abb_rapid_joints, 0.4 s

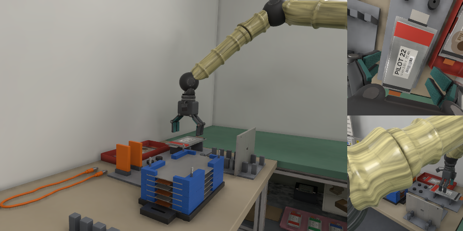R joints 114 38 26 85 -59 -47 -49, 816 -408 917, 0 0 -100, 95 -30 0, 112. Torso joints 774. Base. Camera 596 612 1130, 27 -96 -13, -96 -27 3
MoveAbsJ [113.7,37.7,26.5,84.9,-58.8,-47.3,-48.9], vmax, fine, tool0;
g_MoveTo 111.8;
Set_torso [774.0];
Set_base [0.0,0.0,0.0];

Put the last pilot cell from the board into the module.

MoveAbsJ [111.0,37.1,26.1,83.8,-58.9,-45.0,-49.0], vmax, fine, tool0;
